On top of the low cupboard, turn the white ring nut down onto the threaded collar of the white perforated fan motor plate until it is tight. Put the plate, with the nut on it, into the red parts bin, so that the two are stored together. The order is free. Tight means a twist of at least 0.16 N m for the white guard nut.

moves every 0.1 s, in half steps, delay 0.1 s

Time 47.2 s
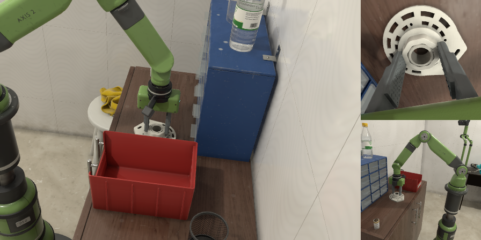C541 R502695452500600499400501507047

R500502500500522500500
R500504500500544500500
R500506500500576500500
R500506500500600500500
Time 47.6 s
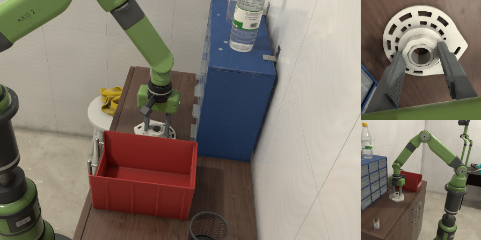C541 R502695452500600499402501519047

R500508500500614500500
R500508500500616500500
R500508500500618500500
R500508500500618500500
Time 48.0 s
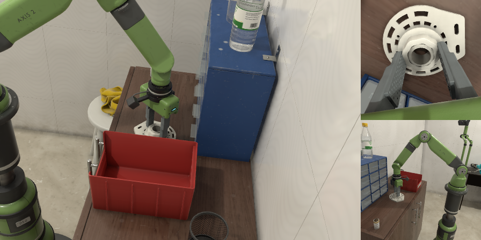C541 R502695452500600499443501582047

R500508500500616500500
R501508498500614500500
R501508498500598500500
R500508500500580500500
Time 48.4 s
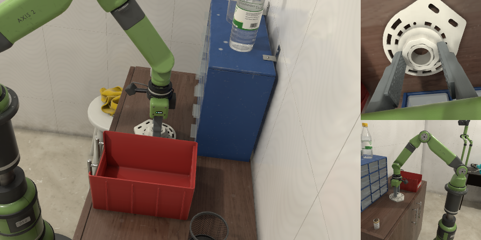C541 R502695452499600500503501600047

R500508500500566500500
R500510500500562500500
R500510500500562500500
R500510500500562500500
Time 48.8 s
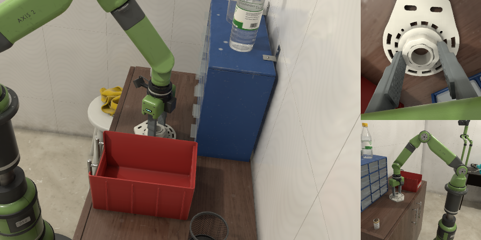C541 R502695452499600500553501585047

R501508498500562500500
R501508498500562500500
R501508498500562500500
R501508498500560500500
